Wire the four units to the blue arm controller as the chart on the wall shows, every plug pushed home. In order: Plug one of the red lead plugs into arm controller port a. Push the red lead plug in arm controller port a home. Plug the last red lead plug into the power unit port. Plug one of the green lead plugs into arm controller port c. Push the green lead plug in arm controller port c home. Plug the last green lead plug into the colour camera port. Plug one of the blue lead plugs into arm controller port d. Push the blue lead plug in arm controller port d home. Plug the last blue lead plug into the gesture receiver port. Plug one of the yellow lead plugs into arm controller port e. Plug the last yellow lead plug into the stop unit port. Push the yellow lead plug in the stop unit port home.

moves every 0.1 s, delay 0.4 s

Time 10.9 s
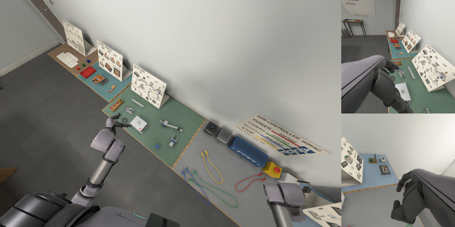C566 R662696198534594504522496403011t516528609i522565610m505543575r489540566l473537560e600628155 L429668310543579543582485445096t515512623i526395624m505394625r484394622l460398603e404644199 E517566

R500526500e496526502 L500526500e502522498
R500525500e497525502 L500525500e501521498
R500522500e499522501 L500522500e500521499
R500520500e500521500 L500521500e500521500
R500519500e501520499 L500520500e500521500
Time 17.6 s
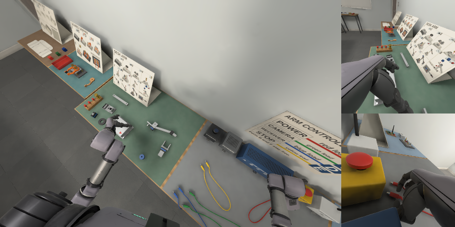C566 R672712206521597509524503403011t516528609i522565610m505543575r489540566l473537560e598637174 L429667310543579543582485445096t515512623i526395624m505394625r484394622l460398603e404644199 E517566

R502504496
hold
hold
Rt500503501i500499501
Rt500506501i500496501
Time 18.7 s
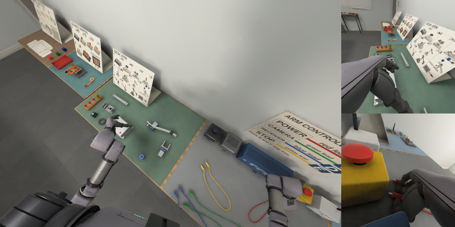C566 R673716205521597509525503403005t516532608i522561609m505543575r489540566l473537560e597638177 L429668310543579543582485445096t515512623i526395624m505394625r484394622l460398603e404644199 E517566

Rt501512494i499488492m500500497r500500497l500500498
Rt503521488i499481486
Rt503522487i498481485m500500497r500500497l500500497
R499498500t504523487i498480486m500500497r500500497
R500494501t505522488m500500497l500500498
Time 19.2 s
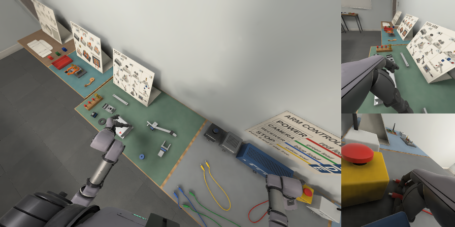C566 R673716205521597509525503403002t516534608i522557609m505543574r489540566l473537560e597638177 L429667310543579543582485445096t515512623i526395624m505394625r484394622l460398603e404644199 E517566

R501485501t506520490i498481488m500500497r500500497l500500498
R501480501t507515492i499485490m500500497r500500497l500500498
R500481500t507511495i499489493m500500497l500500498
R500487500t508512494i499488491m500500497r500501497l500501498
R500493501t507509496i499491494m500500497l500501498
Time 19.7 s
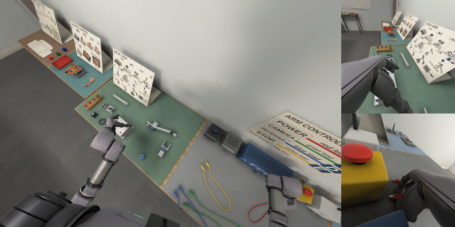C566 R673716205521597509525503403000t512537606i522554608m505543570r489541561l473537556e597638177 L429667310543579543582485445096t515512623i526395624m505394625r484394622l460398603e404644199 E517566

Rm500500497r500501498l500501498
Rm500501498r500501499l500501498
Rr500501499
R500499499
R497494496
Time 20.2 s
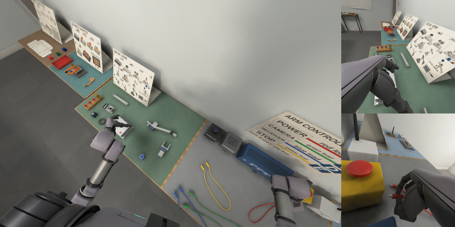C566 R673708205521597509525503403000t513536607i522555609m505543565r488541557l473538553e600635171 L429667310543579543582485445096t515512623i526395624m505394625r484394622l460398603e404644199 E517566

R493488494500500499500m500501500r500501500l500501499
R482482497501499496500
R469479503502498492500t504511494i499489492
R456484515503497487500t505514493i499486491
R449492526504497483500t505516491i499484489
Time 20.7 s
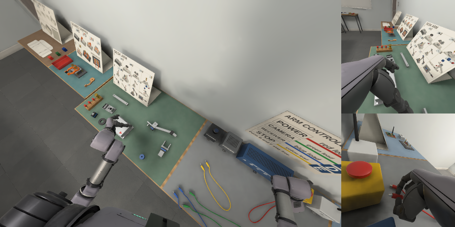C566 R672707205521597509524503403000t515536608i522555609m505544563r488542556l473539551e600634170 L429667310543579543582485445096t515512623i526395624m505394625r484394622l460398603e404644199 E517566

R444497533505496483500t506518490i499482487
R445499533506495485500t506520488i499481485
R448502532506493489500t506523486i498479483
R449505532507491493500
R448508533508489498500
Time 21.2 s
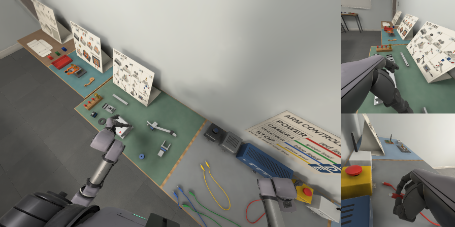C566 R656698209538591514529502404000t515536607i522555609m505545563r488543556l472540550e591636158 L429668310543579543582485445096t515512623i526395624m505394625r484394622l460398603e404644199 E517566

R450511532508488503500t507522486
R455512529508488505500
R459511527507489506500
R469508520505491505500
R480505513504494503500t508520488i499480485
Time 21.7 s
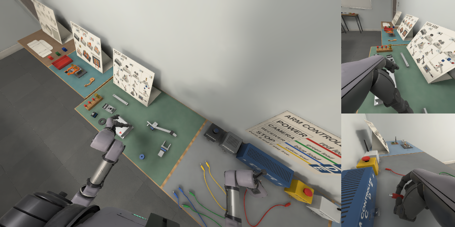C566 R628699227549582530542508410000t514537607i522555609m505545563r488543556l472540550e559651163 L429667310543579543582485445096t515512623i526395624m505394625r484394622l460398603e404644199 E517566

R492503505t507516491i499484488m500500499r500500499l500501500
Rt507512493i499487491
R500500501t506509495i499490493
hold
hold
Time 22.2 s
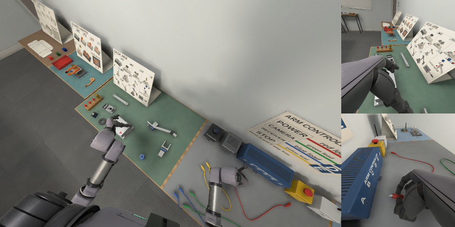C566 R609704239536581546555521419000t513537607i522554609m505545563r488543556l472540550e541652166 L429667310543579543582485445096t515512623i526395624m505394625r484394622l460398603e404644199 E517566

hold
R501501502497498502500
R503502504493496504500
R507504508488494506500
R510506511484493508500
